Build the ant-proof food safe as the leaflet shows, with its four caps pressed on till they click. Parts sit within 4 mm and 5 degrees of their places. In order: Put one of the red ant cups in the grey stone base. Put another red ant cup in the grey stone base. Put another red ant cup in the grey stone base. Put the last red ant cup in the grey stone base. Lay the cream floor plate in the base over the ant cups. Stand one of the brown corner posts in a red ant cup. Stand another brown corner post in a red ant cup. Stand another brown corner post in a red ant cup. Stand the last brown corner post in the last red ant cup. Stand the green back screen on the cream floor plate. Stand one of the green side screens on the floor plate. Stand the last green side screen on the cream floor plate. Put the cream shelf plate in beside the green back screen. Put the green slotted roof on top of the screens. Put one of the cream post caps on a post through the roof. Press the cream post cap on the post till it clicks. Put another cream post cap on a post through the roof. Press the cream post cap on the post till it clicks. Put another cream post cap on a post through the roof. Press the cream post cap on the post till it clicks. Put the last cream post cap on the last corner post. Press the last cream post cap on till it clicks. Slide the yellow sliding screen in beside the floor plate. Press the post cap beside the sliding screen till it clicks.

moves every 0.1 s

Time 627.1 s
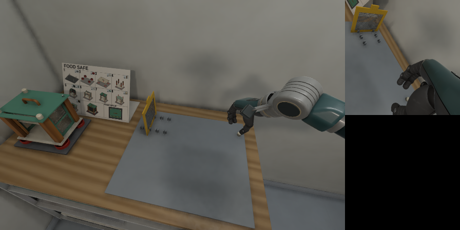C546 R548608342500600499465501594035t515522624i524572625m506572625r490540566l479539560e616569263 E490545

E428510
E450507
hold
hold
hold
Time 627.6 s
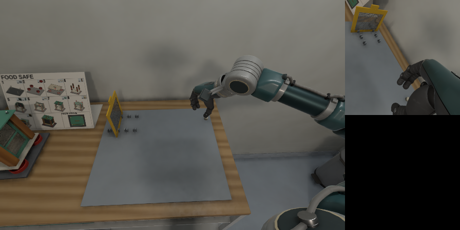C548 R522607351501600499446501584035t515522624i524572625m506572625r490540566l479539560e606569288 E478547

hold
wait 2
R502503503500502500500
R504509508500503500500
R507516516500506500500
R509521522500508500500
